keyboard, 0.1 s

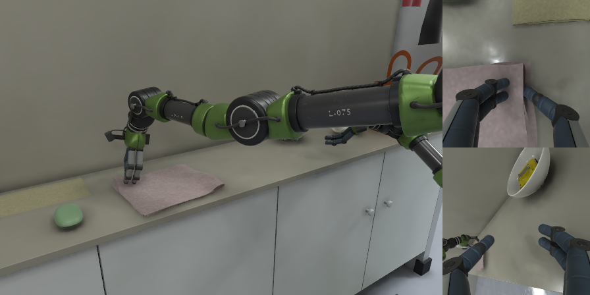R 354 351 1096, -83 42 36, 54 77 33, 70, tips 0 -44 145, 12 43 147, -12 43 147. L -275 414 883, -18 95 -25, -46 14 88, 21, tips 0 19 145, 12 -19 147, -12 -19 146. Camera 436, 0 35 94, 100 1 0

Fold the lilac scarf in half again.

R> x1 L> a1 r6 w1 z9 thumb 0 5 0 index 0 -4 0 middle 0 -4 0
